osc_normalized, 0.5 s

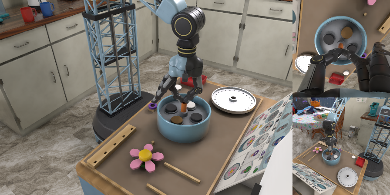R 756 -350 148, 0 0 -100, -85 -53 0, 0, tips 0 -10 175, 30 105 172, 0 8 177, -30 98 175. Camera 1179 -950 666, -59 57 -58, 71 70 -4

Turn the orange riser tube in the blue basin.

[-0.004, 0.001, -0.060, 0.000, 0.000, 0.000, 1.00, 0.000, -0.053, 0.020, 0.000, 0.048, -0.034, 0.000, 0.075, 0.037, 0.000, 0.075, -0.046]
